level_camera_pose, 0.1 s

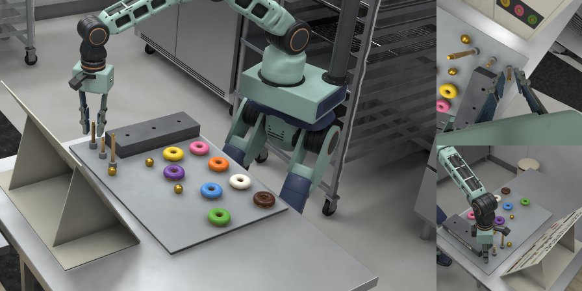R -244 1022 1709, 0 100 0, -98 0 18, 27. Base. Camera 1098, 5 52 85, 100 -9 0
R439756677500600500402500518027 B500500500

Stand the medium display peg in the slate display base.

R439755677500600500402500518000
